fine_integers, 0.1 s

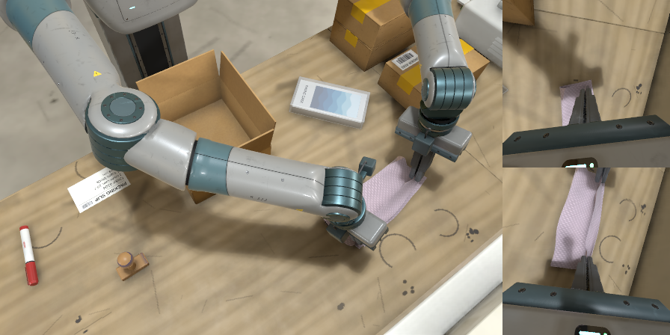R 792 74 27, 16 32 -94, 96 18 22, 3. L 757 283 31, 18 4 -98, 96 22 18, 3. Camera 885 -258 809, -40 27 -88, 57 82 -1
79215,7369,2705,-18818,-23568,-5379,260,75735,28299,3071,18778,23626,2085,259

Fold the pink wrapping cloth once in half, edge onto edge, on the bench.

79232,7311,2591,-18825,-23599,-5314,122,75341,28321,2532,18817,23663,2090,41
